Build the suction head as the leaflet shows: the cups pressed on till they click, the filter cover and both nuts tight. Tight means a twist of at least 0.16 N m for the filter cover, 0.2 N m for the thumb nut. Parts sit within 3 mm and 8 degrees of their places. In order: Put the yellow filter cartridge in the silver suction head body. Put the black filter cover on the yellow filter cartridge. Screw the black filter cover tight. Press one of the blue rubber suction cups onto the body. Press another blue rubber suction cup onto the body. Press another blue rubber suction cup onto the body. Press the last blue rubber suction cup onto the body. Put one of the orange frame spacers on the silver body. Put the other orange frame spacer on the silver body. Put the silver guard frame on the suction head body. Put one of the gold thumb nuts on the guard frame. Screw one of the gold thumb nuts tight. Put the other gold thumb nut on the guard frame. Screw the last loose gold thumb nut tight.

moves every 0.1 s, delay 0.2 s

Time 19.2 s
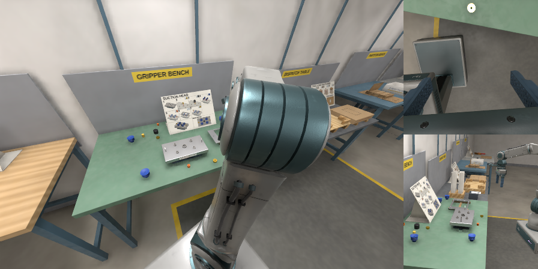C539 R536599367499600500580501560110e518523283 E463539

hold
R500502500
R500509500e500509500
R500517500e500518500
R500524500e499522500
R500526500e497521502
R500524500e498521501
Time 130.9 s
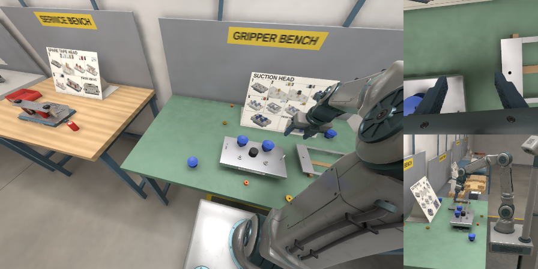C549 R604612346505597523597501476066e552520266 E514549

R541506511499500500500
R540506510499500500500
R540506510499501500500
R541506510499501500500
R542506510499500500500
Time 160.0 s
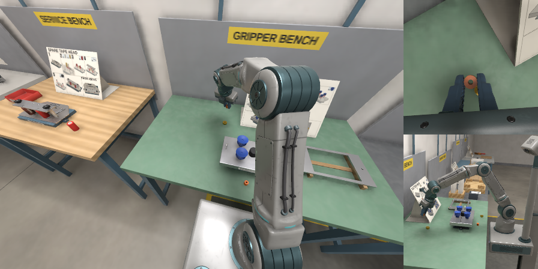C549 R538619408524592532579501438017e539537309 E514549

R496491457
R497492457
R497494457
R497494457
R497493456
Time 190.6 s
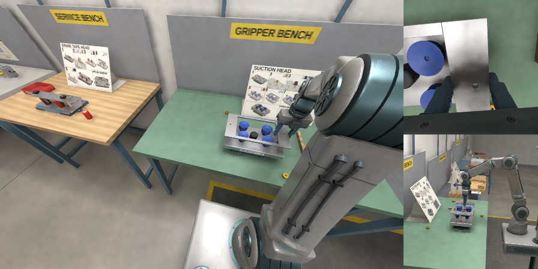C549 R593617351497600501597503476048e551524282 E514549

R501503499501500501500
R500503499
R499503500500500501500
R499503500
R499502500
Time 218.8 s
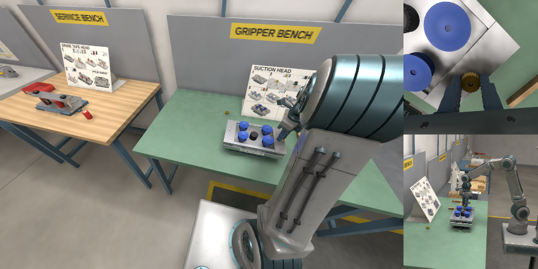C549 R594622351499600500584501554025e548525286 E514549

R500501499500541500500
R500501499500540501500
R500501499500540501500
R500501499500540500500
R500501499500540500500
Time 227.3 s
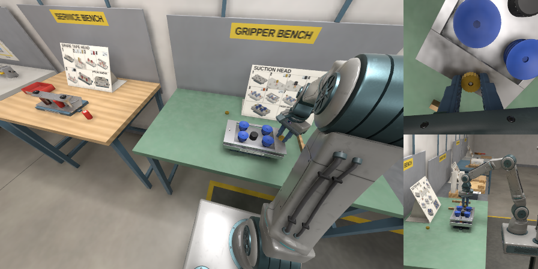C549 R594622351500600499465501594025e552524284 E514549

R500501500500538500500
R500501500500538500500
R500501500500538500500
R500500500500539500500
R500500500500539500500
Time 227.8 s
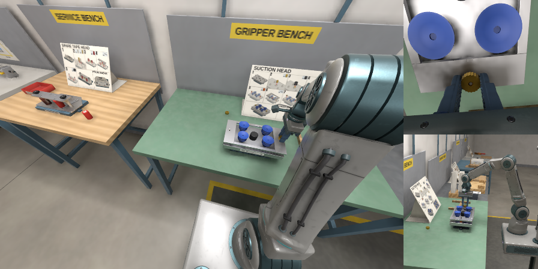C549 R594622351500600499533501594025e550525286 E514549

R500500500500538500500
R500500500500537500500
R500500500500538500500
R500500500500538500500e492502505
R500501500500538500500
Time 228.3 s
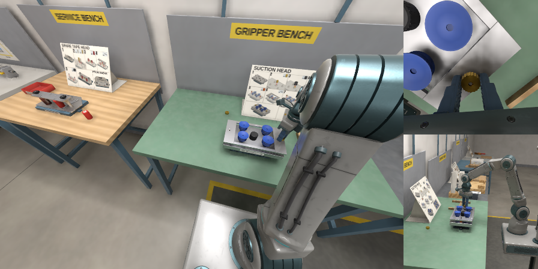C549 R594622351499600499583501556025e548525287 E514549

R500501500500537500500
R500501501500537500500
R500501501500538500500
R500501501501538500500
R500501500501537500500
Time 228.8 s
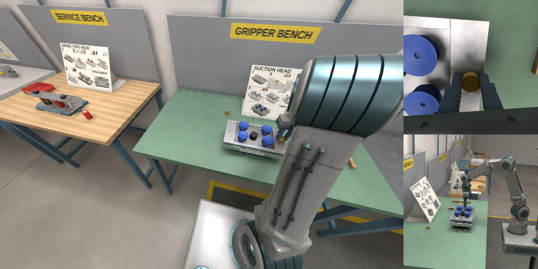C549 R594622351499600500599501490025e545526289 E514549

R500500500500537500500e491503506
R500500500500538500500
R500500500500538500500
R500500500500538500500
R500500500500537500500
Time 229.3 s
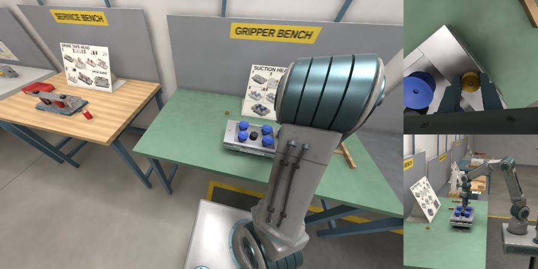C549 R594622350500600501570501428025e541527291 E514549

R499501500500537500500e488505509
R499501500500538500500
R499501500500538500500
R500501500500538500500
R500501500500535500500
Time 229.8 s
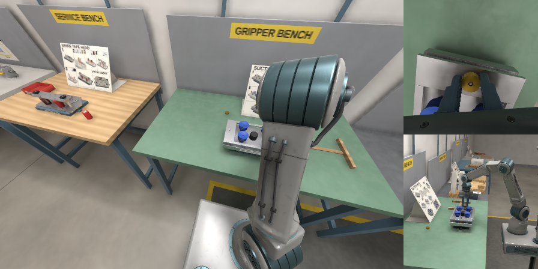C549 R594622350501600501500501400025e535529295 E514549

R500501500500522500500
hold
hold
hold
hold
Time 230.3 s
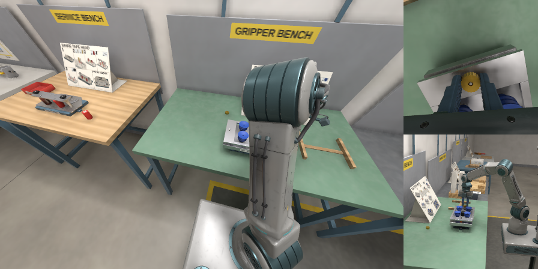C549 R594622350501600501453501411025e531531299 E514549

R500501500500502500500
R500501500500514500500
R500501500500526500500e488507510
R500501500500533500500
R500501501500535500500
R500501501500535500500
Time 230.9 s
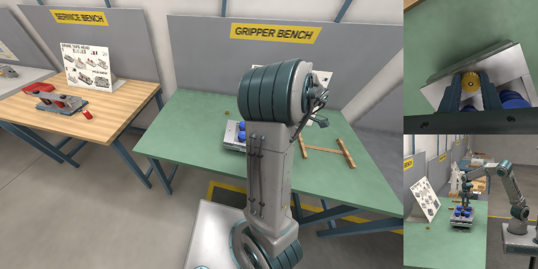C549 R594622350501600501437501422025e529533301 E514549

R500500501500534500500
R500501501500534500500
R499501500500534500500e486514514
R500501500500534500500
R500500500500534500500
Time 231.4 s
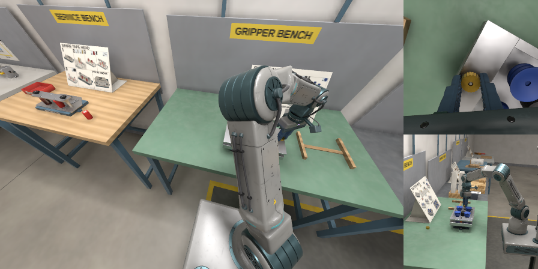C549 R594623350501600500403501476025e522538307 E514549

R500500500500535500500
R500500500500535500500
R500500500500534500500
R500500500500534500500
R500500500500534500500
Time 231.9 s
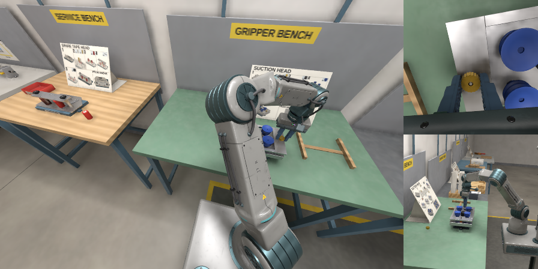C549 R594623350501600499408501539025e516546314 E514549

R500500500500532500500e492518513
R500500500500520500500
hold
R500500500500501500500
hold
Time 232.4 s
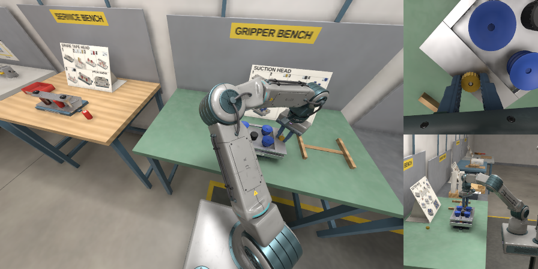C549 R594622350500600499442501581025e512554320 E514549

hold
hold
R500500500500500500515
R500500500500500500511
hold
hold
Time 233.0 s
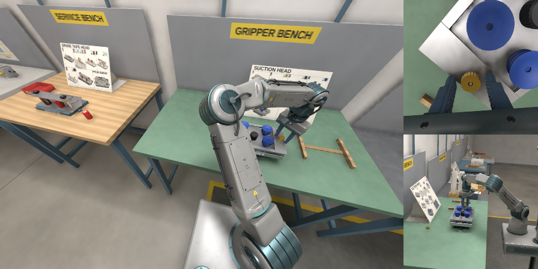C549 R594622350500600499443501582040e512554320 E514549

R500500500500496500500
R500500500500479500500
R500500499500460500500
R500500499500450500500
R500500500500448500500
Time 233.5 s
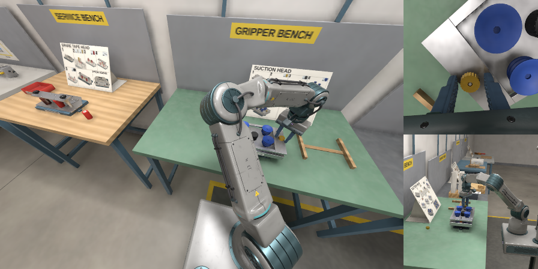C549 R594623350501600499427501568036e513552319 E514549

R500499500500448500500
R501499500500449500500
R500500500501449500500e516482482
R500500500501448500500
R500500500500448500500
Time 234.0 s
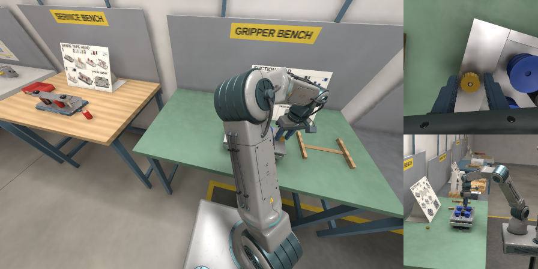C549 R594622350501600500402501480036e521540308 E514549

R501499500500449500500
R500500501500449500500
R500500500500449500500
R500500500500448500500e515491487
R500500500500448500500
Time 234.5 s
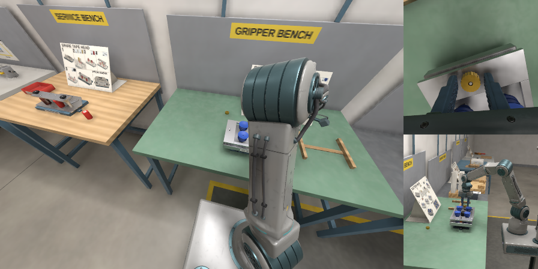C549 R594623350500600501452501412036e531532299 E514549

R500500500500449500500
R501500500500449500500
R500500500500448500500
R500500500500448500500
R500500500500449500500e508497494
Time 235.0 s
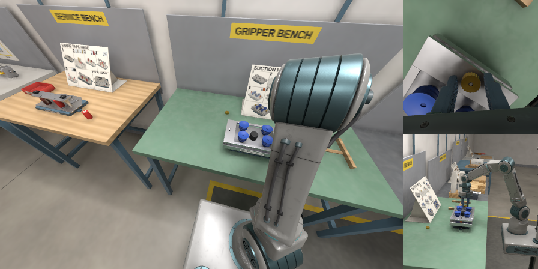C549 R594623350500600501553501415036e539528293 E514549

R500500499500449500500
R500500500500448500500
R501499500500448500500
R500499500500449500500
R499500500500449500500
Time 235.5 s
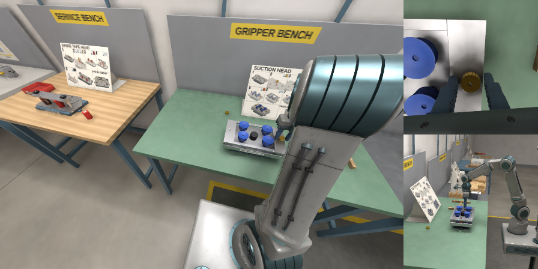C549 R594623350499600500600501494036e545526289 E514549

R500500499500448500500
R500500500500448500500
R500500500500449500500e503499498
R500500500500449500500
R499500500500448500500
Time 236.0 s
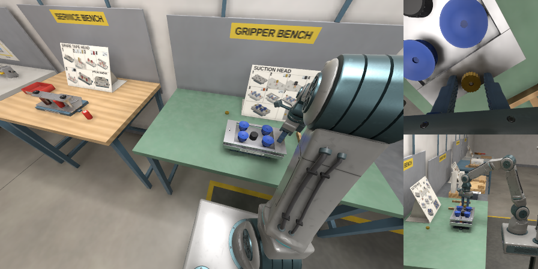C549 R594623351499600499562501578036e549525286 E514549

R500500500500452500500
R500500500500470500500
R500499500501489500500
R500499500501498500500
hold
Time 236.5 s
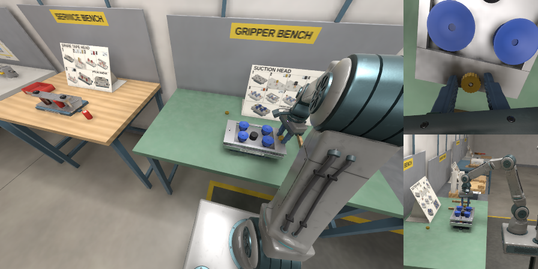C549 R594623350500600499493501600036e551525285 E514549

hold
R500500500500500500464
hold
hold
hold
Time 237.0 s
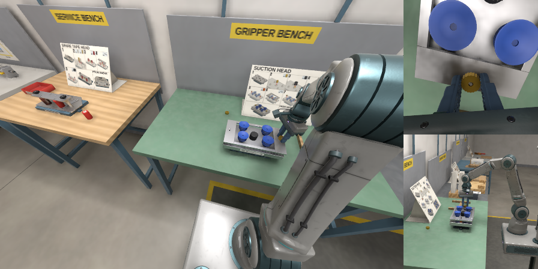C549 R594623350500600499492501600026e551524284 E514549

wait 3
R500501499500502500500
R500500499500510500500
R500500500500519500500
R500500500500524500500
R500500500500525500500
R500500500500524500500
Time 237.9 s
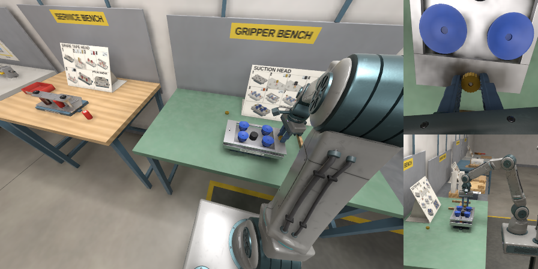C549 R594623351500600499511501599025e551524285 E514549

R500500500500524500500
R500500499500524500500
R500500499500524500500e495501504
R500501499500524500500
R500501499500524500500
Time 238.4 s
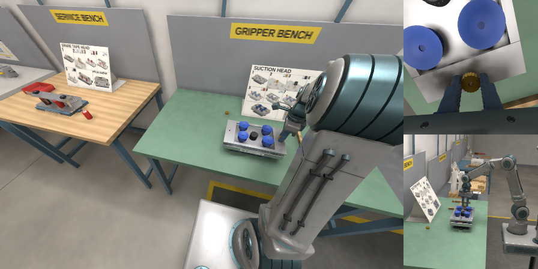C549 R594623351500600500549501587025e550525285 E514549

R500501499500524500500
R500501499500524500500
R500501499500524500500
R500501499500524501500
R500501499500524501500
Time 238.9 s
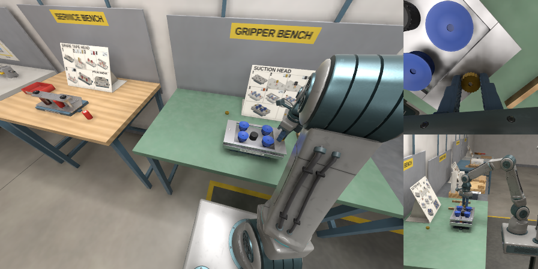C549 R594623351499600500585500553025e548525286 E514549

R500501499500524500500
R500501499499524500500
R500501499499523500500
R500500499500514500500
R500500499500505500500
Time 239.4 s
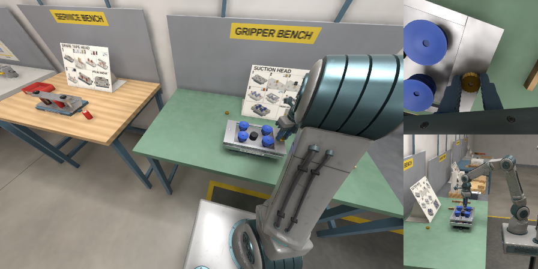C549 R594623351499600501599501511025e547525287 E514549

hold
hold
hold
R499501499500502500500
R499501499500512500500
R499501499499522501500e494502505
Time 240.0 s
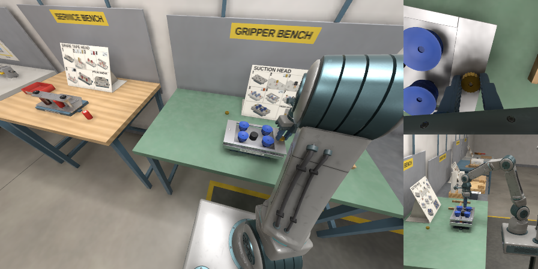C549 R594623351499600501600501502025e546525288 E514549

R499501499499527501500
R499501500500529500500
R499501500500529500500
R499501500500529500500
R499501500500529501500
